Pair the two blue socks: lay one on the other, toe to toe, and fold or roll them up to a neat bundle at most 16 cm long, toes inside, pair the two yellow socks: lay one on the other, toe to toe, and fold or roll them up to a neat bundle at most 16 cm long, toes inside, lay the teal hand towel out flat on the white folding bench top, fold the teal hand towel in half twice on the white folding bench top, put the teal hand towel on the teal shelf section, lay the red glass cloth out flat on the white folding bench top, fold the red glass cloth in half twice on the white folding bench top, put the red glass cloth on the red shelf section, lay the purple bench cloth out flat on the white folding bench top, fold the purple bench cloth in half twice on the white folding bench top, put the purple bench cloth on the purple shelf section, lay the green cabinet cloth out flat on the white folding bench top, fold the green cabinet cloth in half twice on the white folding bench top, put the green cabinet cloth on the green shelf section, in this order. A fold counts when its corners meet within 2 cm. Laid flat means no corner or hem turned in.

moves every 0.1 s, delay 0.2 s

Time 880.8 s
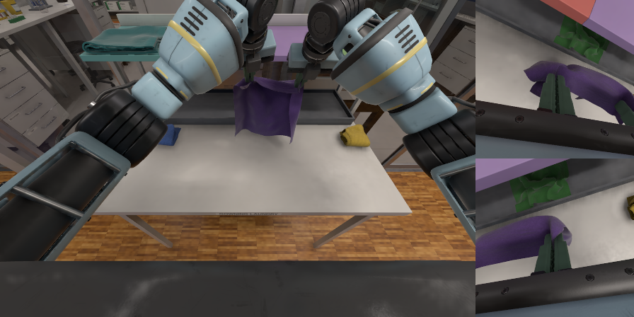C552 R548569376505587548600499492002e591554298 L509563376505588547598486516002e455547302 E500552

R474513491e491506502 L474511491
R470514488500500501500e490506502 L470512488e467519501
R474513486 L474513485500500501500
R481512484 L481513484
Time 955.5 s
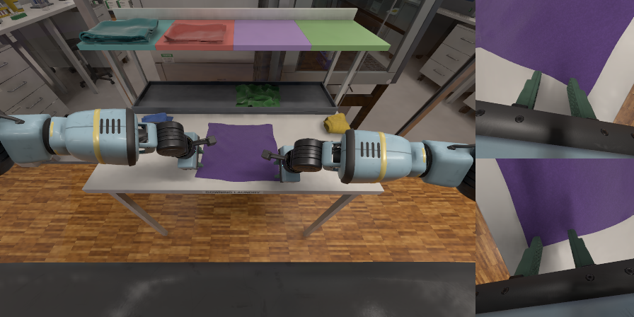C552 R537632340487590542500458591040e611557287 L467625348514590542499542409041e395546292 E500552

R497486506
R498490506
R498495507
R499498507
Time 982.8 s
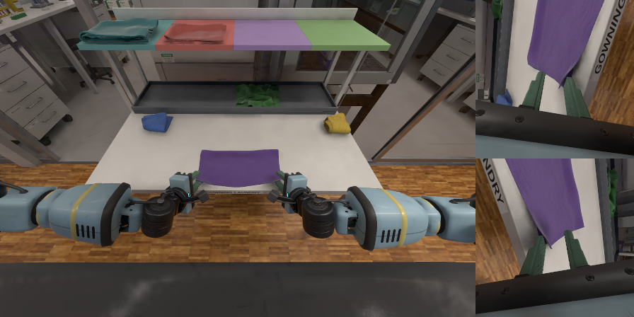C552 R536628329481553582501416554030e619575272 L466628329521553582499584446028e383570277 E500552

R500491492494500500500 L500492493495500500500
R500492494495500500500 L500493494495500500500
R500495497497500500500 L500496496496500500500
L500498499
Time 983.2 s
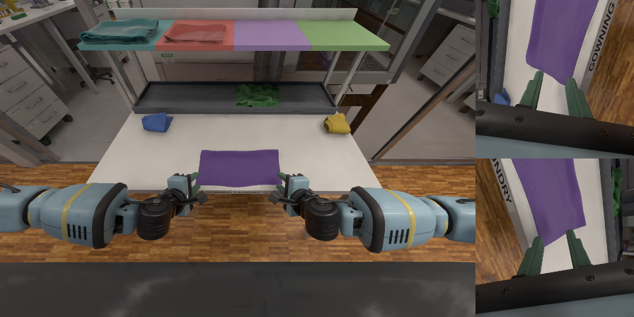C552 R536626326481558579501419559035e621573272 L466626326521558579499581441035e381568277 E500552

hold
hold
hold
hold
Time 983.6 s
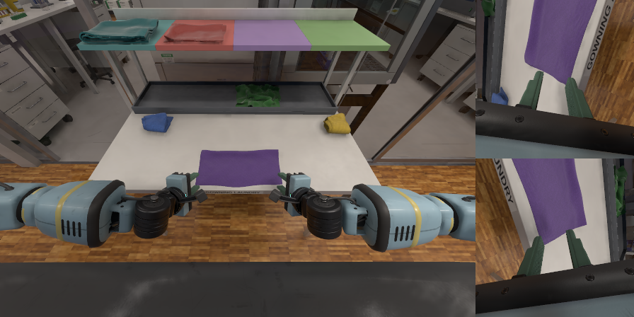C552 R536625325481560578501421561035e621572272 L466625325521560577499579438035e381567277 E500552

R498499500497501499509 L499499499498499500509
R497497499494501499517e495493509 L498497498495499501518
R495494498491501499500e494489513 L496494498491499502500
R493493498488502498509e492487515 L495492498488498502508
R492492498485502497500 L494491497486497503500
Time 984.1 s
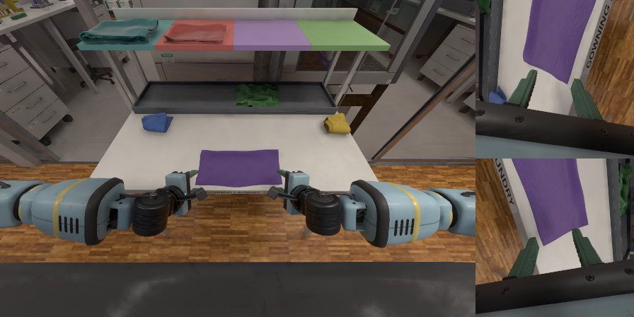C552 R535624324482564574501425566052e620571273 L465624324519564574499575434053e381565277 E500552

R491493498484502497509 L493492496484497503509
R491495497483502497500 L493495496483498503500
R492496497484502497507 L494496497484498503507
R493500497484502497500 L494500497484499503500e503483506
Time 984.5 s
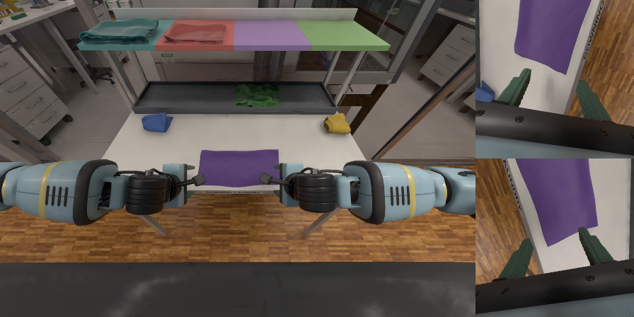C552 R532621323487580559500441581070e616565280 L463620323514580559499559420070e380558279 E500552

R493503497484502497507 L495503496484499503507
R493504498483501496500 L495504496483499503500
R493504498482501495508 L495505496482499503508
R493505498482501495500 L495505497482498503500
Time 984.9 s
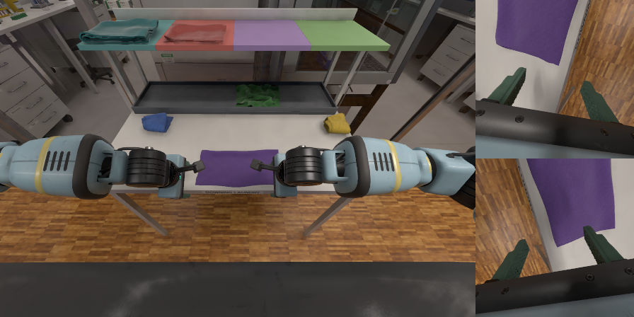C552 R528621322492592538501462592084e609562286 L460621321509592538498539408084e382551282 E500552

R493506498483501495507 L496505497483499502507
R494505498485501495500e480497512 L496504497484499502500
R495504498487500496507e482497510 L496504497486499502507e508497507
R497503499490500497500 L498503498490500502500
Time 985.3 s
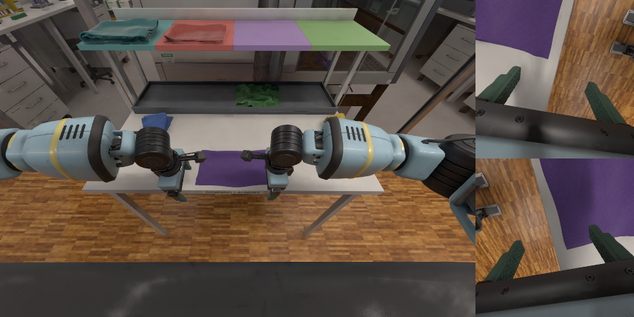C552 R526624321500599513500487599099e601561292 L458623320505599514499514401099e385549285 E500552

R498501500494500498500 L499501499494500501500
R499501499497500499500
hold
hold
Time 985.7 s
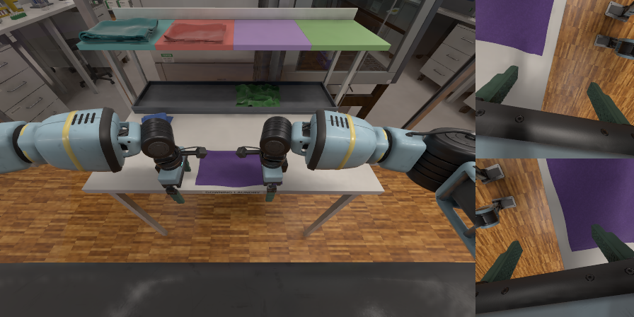C552 R524624321504600500500500600106e595560295 L457624319503600500499500400106e388548287 E500552

B501500500
B509496500
B522491500
B536485500
B545482500
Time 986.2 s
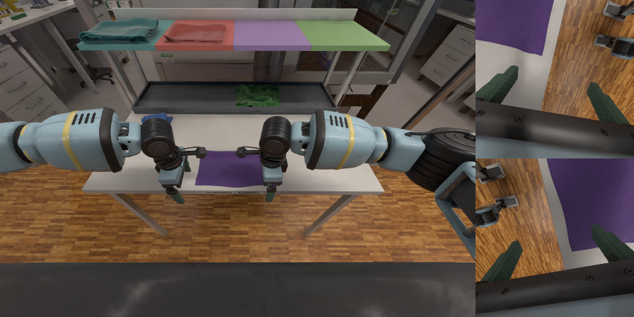C552 R524624321504600500500500600106e595560296 L457624320503600501499501400106e388548288 E500552

B548481500
B542483501
B531487501
B516493500
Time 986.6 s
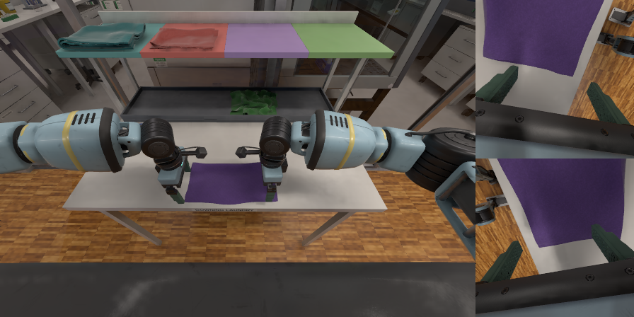C552 R524625321504600500500500600106e594560294 L457624319503600500499500400106e387548286 E500552

hold
L498499497
hold
R500500501
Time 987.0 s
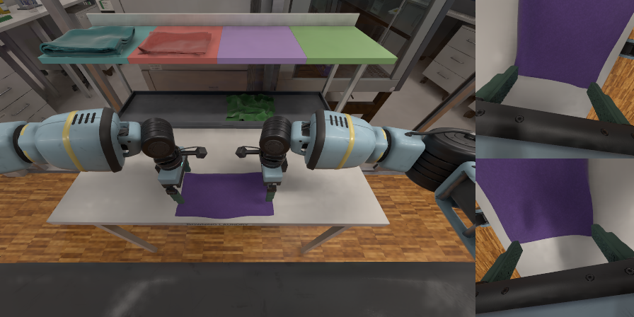C552 R524625321503600499500501600106e594560294 L457624319503600500499500400106e387548286 E500552

hold
hold
hold
hold
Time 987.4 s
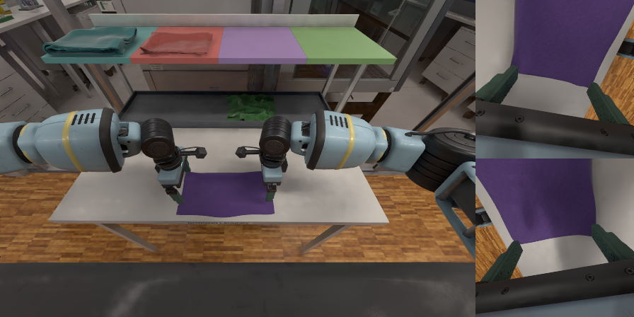C552 R524624321504600500500500600106e594560295 L457624319503600500499500400106e387548287 E500552

hold
R500502500 L500503500
R500505500 L500505500
R500509499 L500509499
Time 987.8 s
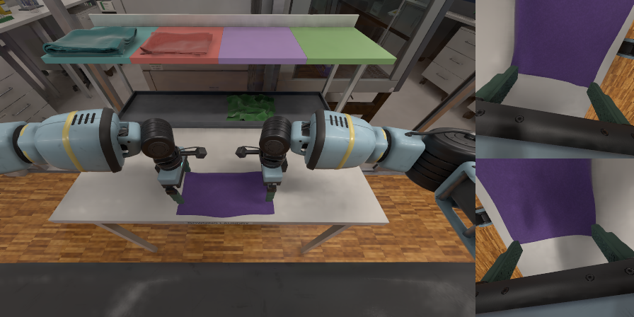C552 R524624321504600500500500600106e594560295 L457624319503600500499500400106e387548287 E500552

R500511499 L500511499
R500514498 L501514499
R501515499 L501515500
R501514499 L500515500499500500500
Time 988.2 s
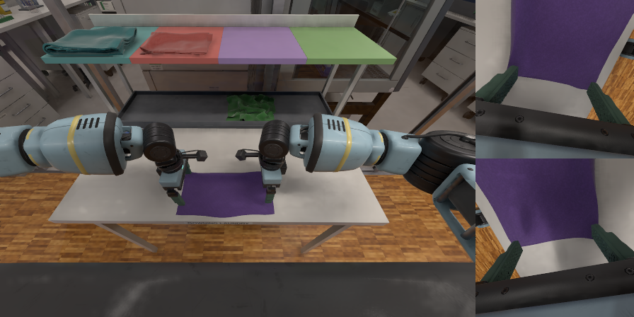C552 R524628321504600500500500600106e594562295 L457627319503600500499500400106e388550287 E500552

R500512499 L500513499
R499510499 L500510499
R500507500 L500507500
hold
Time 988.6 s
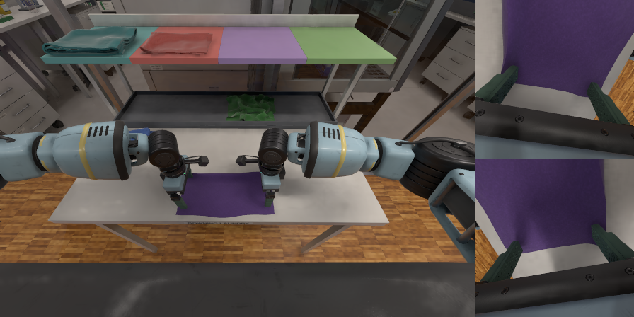C552 R524634320504600500500500600106e594565294 L457633319503600499499499400106e389554287 E500552

hold
hold
hold
R501501505500499500500 L499502499499498500500
R502502510500497499500 L499503500499496500500
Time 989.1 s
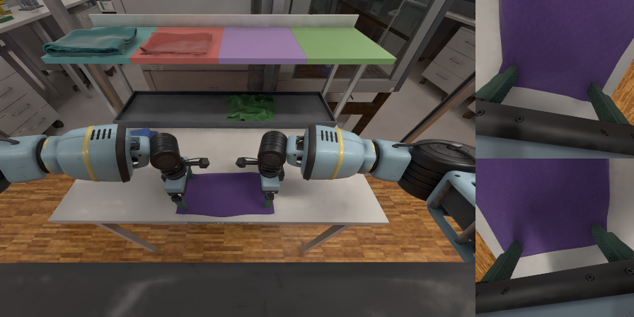C552 R524635320503600500500500600106e594566294 L457635319503600500499500400106e389554287 E500552

R502502512500496499500 L499503500500495500500
R503502513500496498500 L500503500500495500500
R503502513500495498500 L501503500499495500500
R502502514500495498500 L501503500499494499500
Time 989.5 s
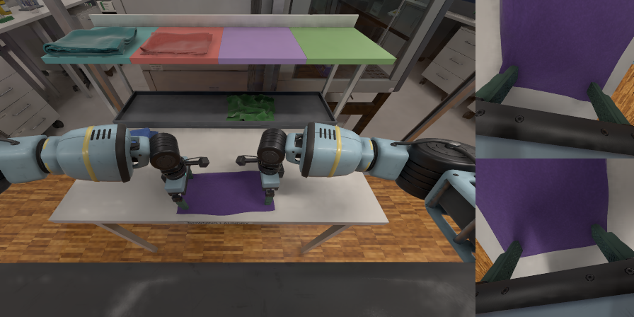C552 R524635323504600500496500600106e593565294 L458635319504600500503500400106e389555287 E500552

R502502515501495498500 L501503499500494499500
R501502515501494498500 L501503499500493499500
R501502515500493498500 L502503499499493499500
R501501516500493498500 L502503499500493499500
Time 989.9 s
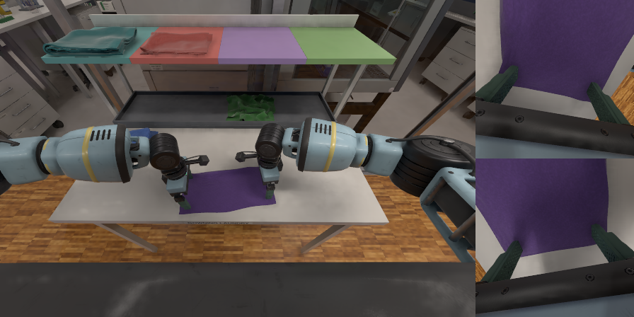C552 R525635329506600501489500599106e590565296 L458635319505600501511500401106e389555287 E500552

R501501516501493498500 L503503499500493499500e501499501
R500502516501493498500 L503503498500492499500
R500501517501493498500e489495504 L504503498500492499500
R500501517501492498500e489495504 L504503498500492499500
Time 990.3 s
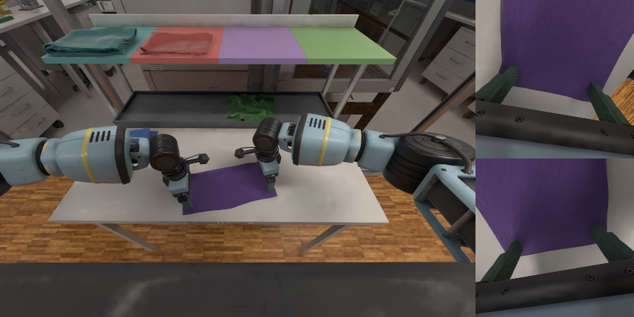C552 R525635335508600502479500598106e586564297 L460635319507600501521500402106e389555287 E500552

R500502517501492498500e489497504 L505503498500492499500
R499502516501492498500 L505503497500492499500
R499502516501492497500 L506503496500492499500
R499501516501491497500 L506503496500491498500
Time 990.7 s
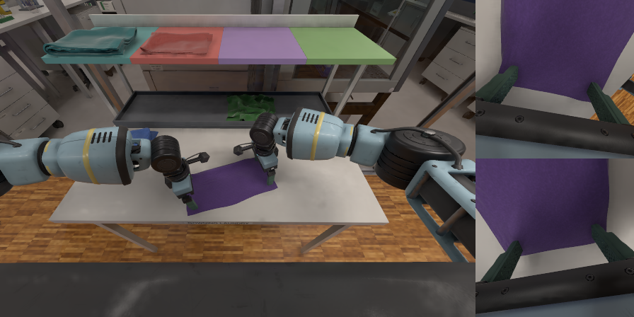C552 R525635342510599503468500595106e582562299 L461635318508600503532500405106e389556287 E500552

R498501515501491498500 L507503495500491498500
R498502514502491498500 L507503494500491499500
R497501514502491498500 L508503494500491499500
R497501514501491498500 L508503495501491498500
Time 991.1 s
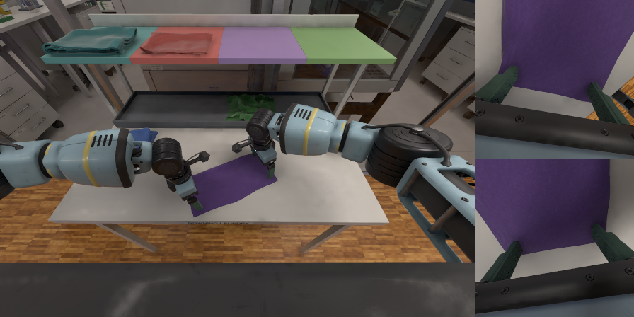C552 R524635348513599506456500590106e577561300 L464635317510599504544500410106e390557287 E500552

R497502514501491498500 L508503495501491498500
R497501514502491498500 L509503495500491499500
R496501513502491498500 L509503494500491499500
R495501513502491498500 L510503494501491499500
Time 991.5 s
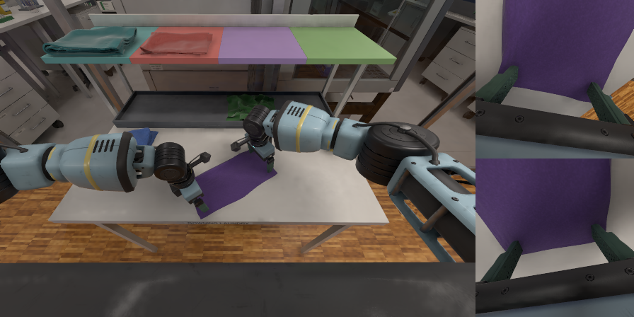C552 R523635354515598510445500583106e572561301 L467635315511599507555500417106e390558287 E500552

R495501512502491498500 L510503494501491499500
R495501512502491498500 L510503495501490499500
R495502511502490499500 L510503495501490499500
R494502510502490499500 L511503495501491499500e507503503
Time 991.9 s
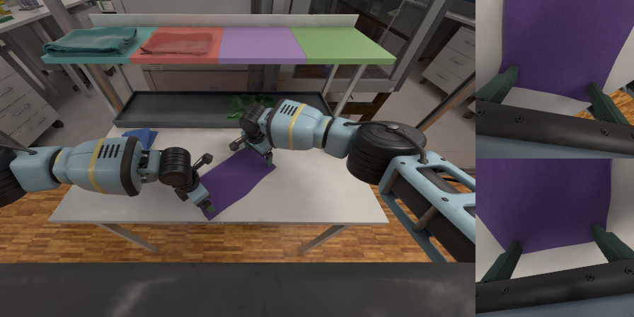C552 R521635359516598514434500575106e567561301 L471635313511599510566500425106e392560288 E500552

R494502509502491499500 L511503494501491499500e508503504
R493502509502491499500 L511503494501491499500
R493502508502491499500 L511503493502490499500
R493502508502491499500 L512503494502490499500
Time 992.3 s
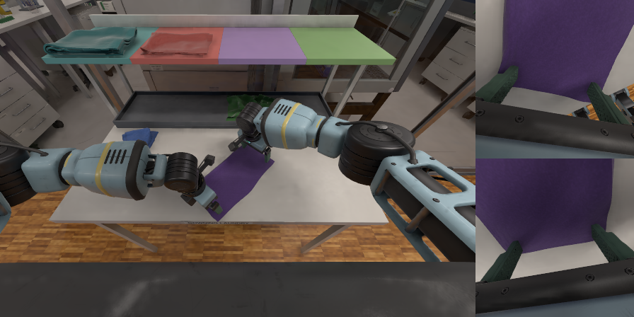C552 R519635363516597519424500565106e563561301 L476635311512598513576500434106e395562290 E500552

R493502507502491499500 L512503494501491499500
R493502505502490499500 L511503494501491499500
R493502505502491499500 L511503494501491499500
R493502505502491499500 L511503495501491500500
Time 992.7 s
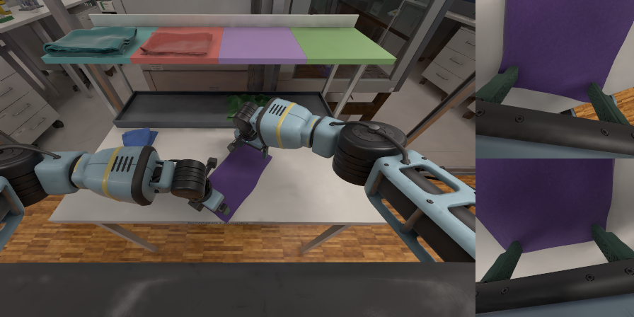C552 R516635366515596523416500555106e560561301 L480634309511598517584500446106e399565291 E500552

R492502504502491499500 L511503495501492500500
R492502504502491499500 L511503495501492499500
R492502503502492500500 L512503495501491499500
R493502503502492500500 L512503495501492500500
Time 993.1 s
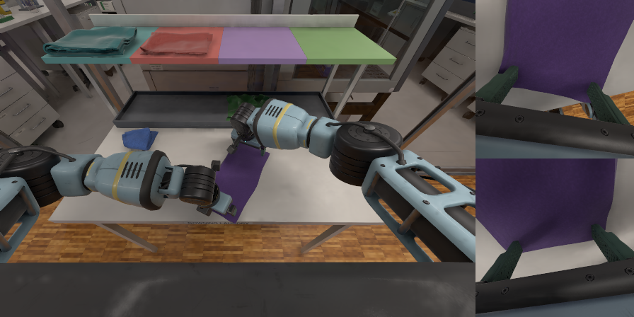C552 R513635368514595528410500543106e558561301 L485634307510597520590500457106e404568292 E500552

R494502502502492499500e499497501 L512503495501492500500
R493501502502492500500 L511503496501492500500e514505503
R493501502502492500500 L510503497501492500500e514504503
R493501502502492500500 L510503497501493500500
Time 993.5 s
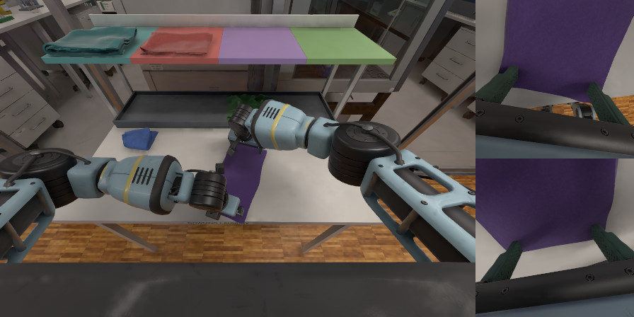C552 R510634369511594532405500532106e557561301 L490634305508597523595500468106e409571294 E500552

R493502501502493500500 L510503497501493500500
R494502501501493500500 L510503497501493500500
R494501500501493500500 L509503497501493500500
R494501500502494500500 L509503497501494500500
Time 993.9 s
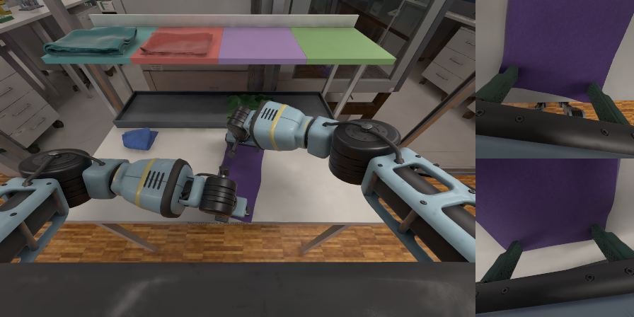C552 R507635370508593536402500521106e557560301 L494634304506596526598500479106e415572295 E500552

R495501500502494500500 L509503498501494500500
R495502500501494500500 L508503498501494500500
R495502500501495500500 L508503498501495500500
R495502499501495500500 L507503498500495500500
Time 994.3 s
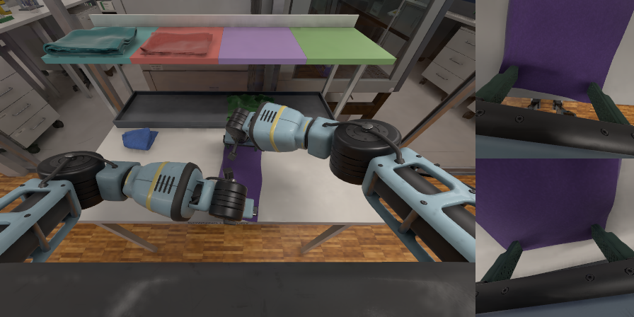C552 R505634370505592539401500512106e558560301 L498634303503596528599500488106e420575295 E500552

R495502499501495500500 L506503499500495500500
R496502499501496500500 L506503499500496500500
R497502499
hold
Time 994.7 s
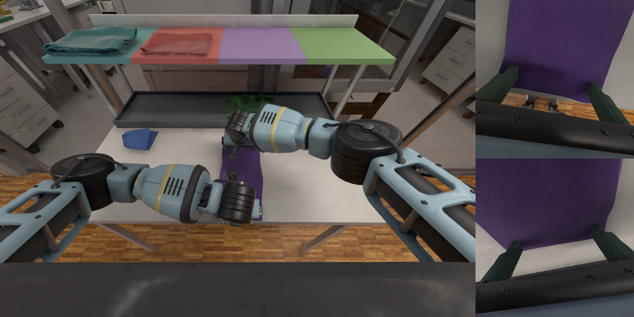C552 R503634370502591540400500504106e558560301 L501634302501596529600500496106e424576295 E500552

L500503499500500500500
hold
R500501500499500501497 L500503500500500500497
R500499500 L500501500
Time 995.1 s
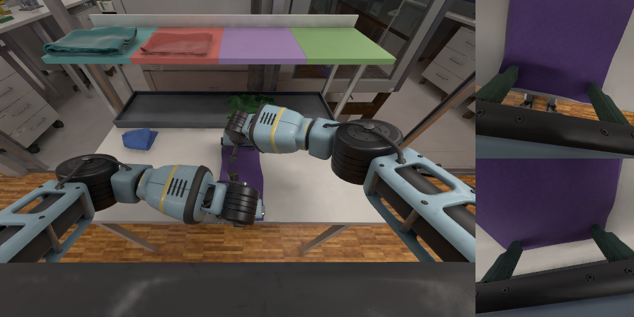C552 R502634370501591541400500503106e558560301 L502634302501595530600500498106e425577295 E500552

R500497500500500500497 L500498500500500501497
R500493500500500500490 L500494500
R500489500 L500490500500500500500e500492504
R500488499500500500508 L500488500
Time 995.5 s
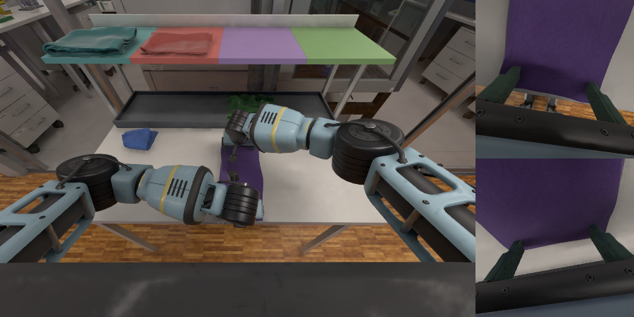C552 R502634369501591541400500503100e559560301 L502634301500595530600500498100e426577295 E500552

R500489499500500500505 L500488500
R501489500 L500489500
R501491500500501500496 L499491501500501500494
R504493497500503501500 L497493502500503501500
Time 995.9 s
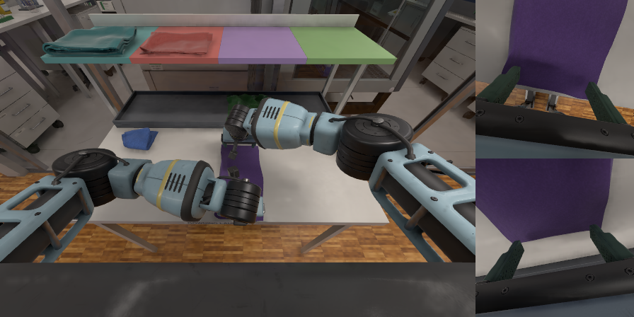C552 R502629369501591541400500502098e560557302 L502629301500595530600500498100e426574296 E500552

R506493495500506502495 L495494502500506503489
R511493493499509504500 L493494503500509504500
R513493490499511505496 L491494505500511504485
R516494488499513505500 L490494506500513505500
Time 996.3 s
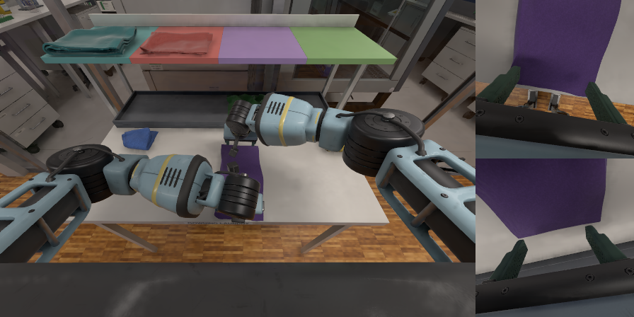C552 R504625368501591541400498507089e564555302 L501625302500595530600502493100e425571297 E500552

R516495487499515506496e522494499 L489494506500515506491
R518495486499516507500 L488495508501517506500
R518495485499517507496 L488495509501517506495e489483502
R517495485499517507500 L488495509501518507500
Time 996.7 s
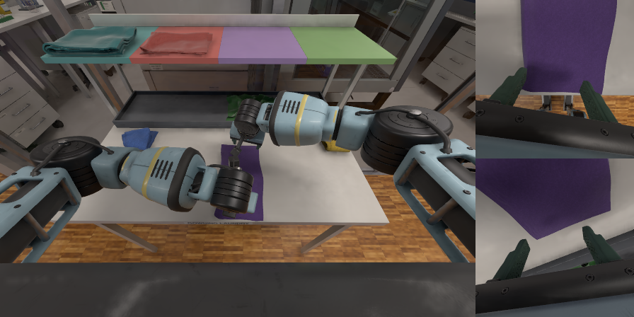C552 R510622363502592540404490526081e573553302 L497623304499595531596510474082e421566298 E500552

R515496485499517507496 L489496509500518506496
R512498485499517507500 L490498509500517506500
R509498486499516507495 L491498509501516505496
R506500487499514507500 L493498509501516504500
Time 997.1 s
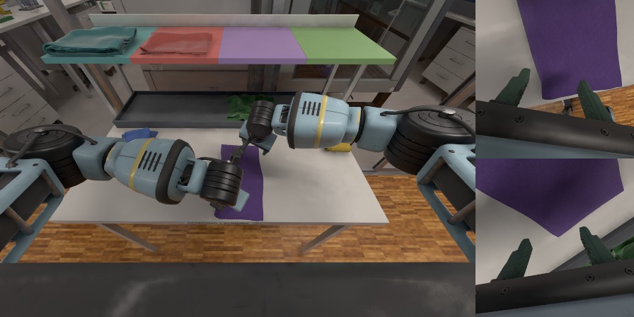C552 R517620357501592538415481549073e583553300 L492621308499595532584518449073e416560299 E500552

R503500488499513508497 L495499510501515504496
R501501488499513508500 L496500511502514503500
R500501489499513508496 L496501512502514503497
R498502489499513509500 L497502514503516503500e493491499
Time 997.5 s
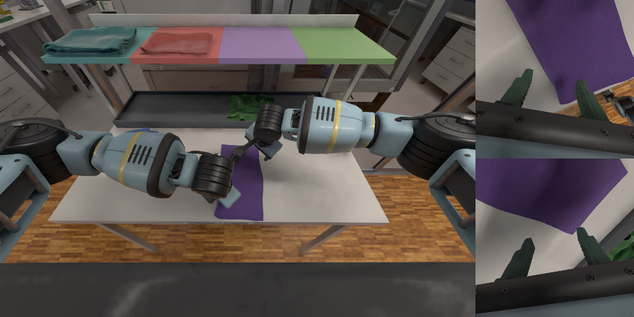C552 R520619351499593537431473567065e589554298 L489620312500594534568524431065e412556298 E500552

R498502489499513509497 L498502516503517502496e493491499
R498502488499513510500 L498502517503517502500e492493498
R498503487499513510496 L497503517503516502497e492495498
R497502488500513510500 L498502518504516502500
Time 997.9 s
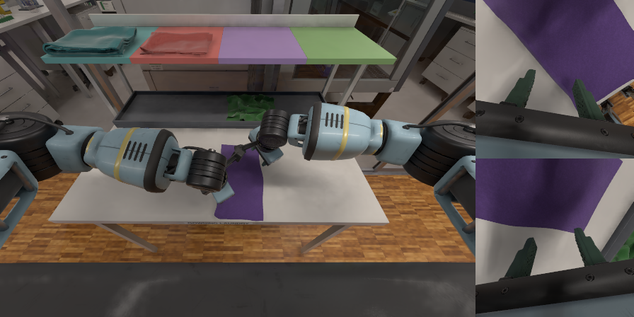C552 R519620346494593537449466579058e593557296 L488621318504593537550530419058e409553298 E500552

R497504488499513510496e509507494 L498502518504516502496
R498502490499512510500 L499502517503516502500
R497503490499511510497 L499503516503515502496
R498504491500510509500 L499503515503513501500
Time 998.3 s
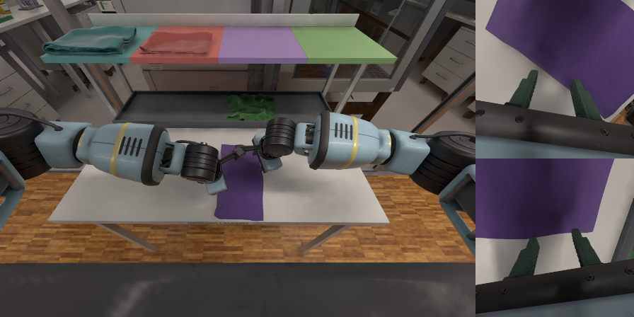C552 R518621341488592538472460587050e597561293 L487621326511591540527536411051e406551297 E500552

R498502492500509508496 L499502513503512501497
R498502493500508506500 L499502511503510501500
R498502494500507505497 L499502510502508501496
R499501496500504504500 L500501507501506500500
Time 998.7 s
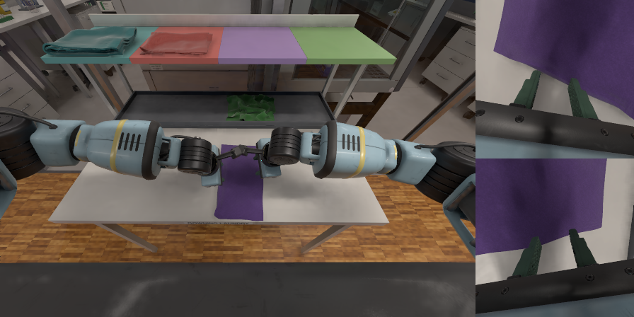C552 R517622337481590540491458590043e600565291 L486623332517590541508540409044e404550296 E500552

R500500498500502503500 L500501504501504500500
R500500499500501501500
hold
L500500500
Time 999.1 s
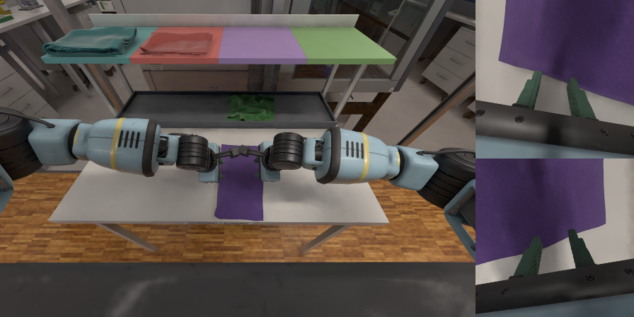C552 R517622335479589541500458591040e602567289 L486624335520589541499542409040e403549296 E500552

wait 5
L501500499
hold
L500500500
hold
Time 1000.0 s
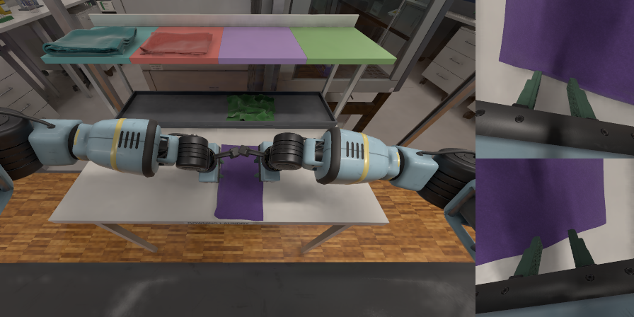C552 R517623335479589541501458591040e602567289 L486624335520589541498542409040e403550296 E500552

B495500500
B483500500
B468500500
B455500500
R500498496 B449499500
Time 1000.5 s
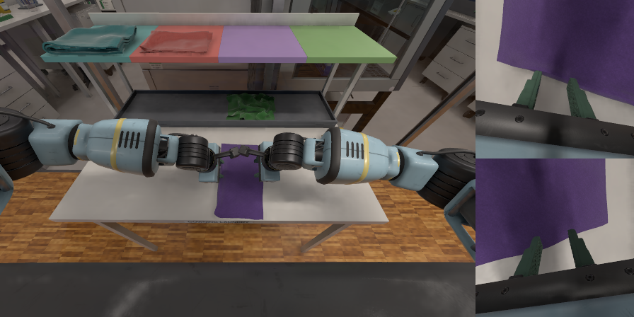C552 R517623335479589541501458591040e602567288 L486624335520589541499542409040e403549294 E500552

B453499500
B465500500
B483500500
hold
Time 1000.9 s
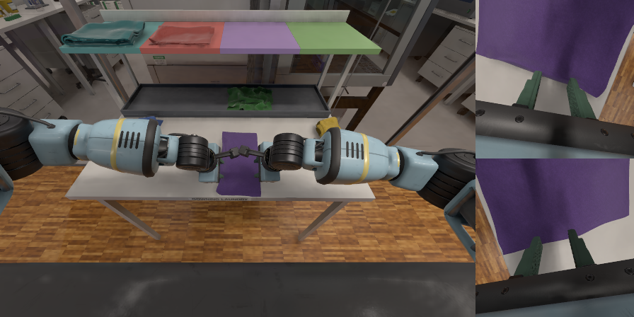C552 R517622335479589542501458591040e602567290 L486623336520589541498543410040e403550297 E500552

hold
hold
hold
hold
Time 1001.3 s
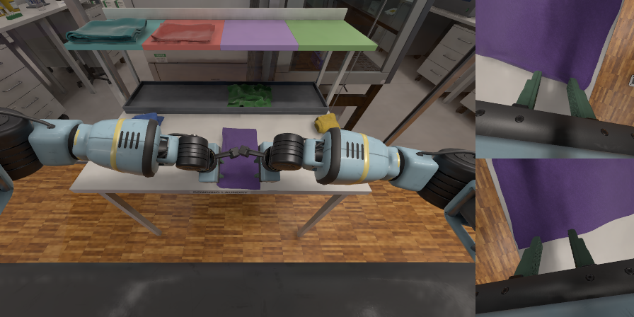C552 R517623335479589541501458591040e602567289 L486624335520589541499542409040e403550295 E500552

hold
hold
R500503500 L501503501
R499506500 L501505501
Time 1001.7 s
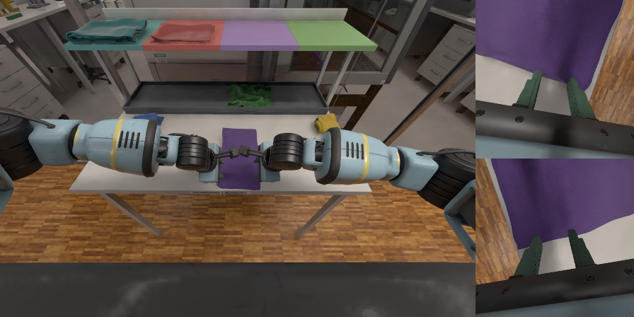C552 R517623335479589541501458591040e602567289 L486624335520589541499542409040e403550296 E500552

R498511500 L501509501
R497514501 L502512502
R497515501 L503515503
R497514500 L503514503
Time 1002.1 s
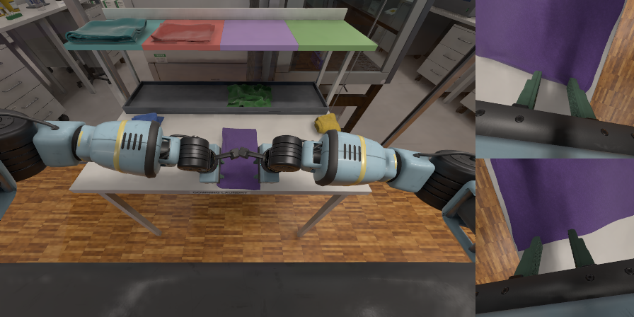C552 R516625335479589541501458591040e601569289 L487626336520589541498542409040e404551296 E500552

R498512500 L502510502
R499509500 L501507501
R499505500
R499503500500501499500
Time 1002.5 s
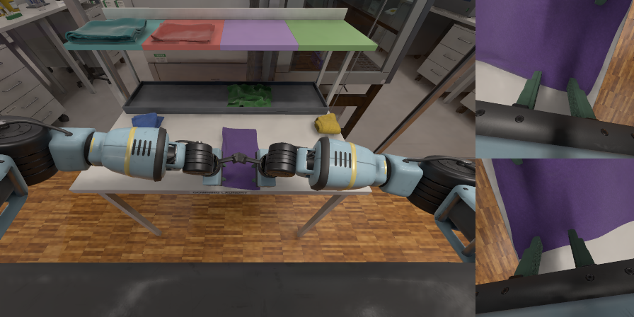C552 R515631335479589541501458591040e600572289 L488631337520589541499542409040e406555296 E500552

hold
R500503500500500500500
hold
hold
